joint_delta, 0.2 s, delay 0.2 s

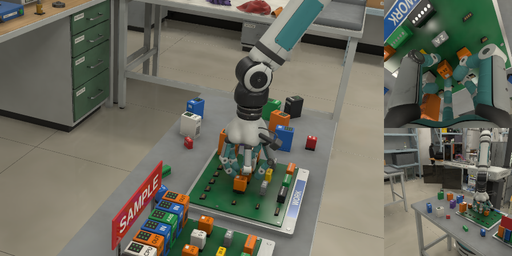R joints -33 39 108 4 33 30, 473 284 40, -4 2 -100, 100 0 -4, 40, tips 0 -37 147, 26 -9 109, 14 19 147, -14 19 147, -25 -8 108. Torso joints 712. Base. Camera 300 1332 685, 25 -85 -46, -94 -32 8

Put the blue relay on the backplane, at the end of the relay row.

R493477488495536480501t500500500i500500500m500500500r500500500l500500501 B500500500
